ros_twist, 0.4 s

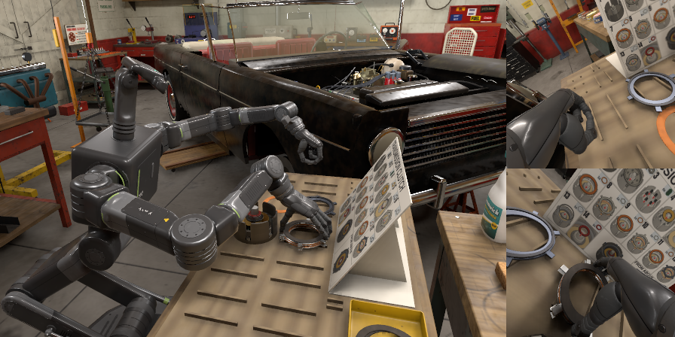R 621 -84 39, 1 -2 -100, 100 -6 1, 96, tips 15 -17 120, 21 113 120, 4 114 120, -12 109 121, -28 107 101. L 649 279 94, -4 -24 -97, -99 16 0, 0, tips 17 -41 106, 20 -50 107, 7 -44 68, -10 -42 60, -22 -41 54. Base. Camera 589 -1014 642, -11 91 -40, 99 11 -3

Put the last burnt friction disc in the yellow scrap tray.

right_twist: {linear: {x: 0.001, y: -0.001, z: 0.011}, angular: {x: 0.00, y: 0.00, z: 0.00}}
right_gripper: {position: 0.096}
right_thumb: {thumb_x: 0.000, thumb_y: 0.000, thumb_z: 0.000}
right_index: {index_x: 0.000, index_y: 0.000, index_z: 0.000}
right_middle: {middle_x: 0.000, middle_y: 0.000, middle_z: 0.000}
right_ring: {ring_x: 0.000, ring_y: 0.000, ring_z: 0.000}
right_little: {little_x: 0.000, little_y: 0.000, little_z: 0.000}
left_twist: {linear: {x: 0.000, y: 0.000, z: 0.000}, angular: {x: 0.00, y: 0.00, z: 0.00}}
left_gripper: {position: 0.000}
left_thumb: {thumb_x: 0.000, thumb_y: 0.000, thumb_z: 0.000}
left_index: {index_x: 0.000, index_y: 0.000, index_z: 0.000}
left_middle: {middle_x: 0.000, middle_y: 0.000, middle_z: 0.000}
left_ring: {ring_x: 0.000, ring_y: 0.000, ring_z: 0.000}
left_little: {little_x: 0.000, little_y: 0.000, little_z: 0.000}
cmd_vel: {linear: {x: 0.000, y: 0.000}, angular: {z: 0.000}}
